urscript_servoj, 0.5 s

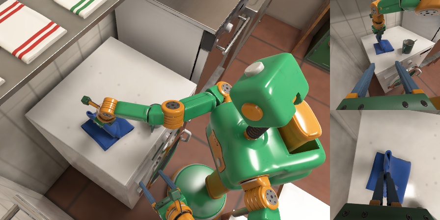R joints 107 -24 120 57 56 61 20, 520 -241 937, 24 -26 -93, -69 -72 2, 6. L joints 114 70 -104 125 124 -38 154, 366 50 1054, 30 -80 -53, -94 -35 -1, 60. Torso joints 768. Camera 424 212 1837, -17 -45 -88, -97 21 8
servoj([1.8643, -0.4194, 2.0946, 0.9890, 0.9761, 1.0569, 0.3544]) # right
rq_move(234) # right
servoj([1.9960, 1.2244, -1.8083, 2.1785, 2.1555, -0.6601, 2.6867]) # left
rq_move(65) # left
set_torso([0.768])

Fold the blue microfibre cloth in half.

servoj([1.7068, -0.4384, 2.1860, 0.8860, 0.8202, 0.8209, 0.5817]) # right
rq_move(190) # right
servoj([1.9940, 1.2249, -1.8077, 2.1778, 2.1580, -0.6592, 2.6830]) # left
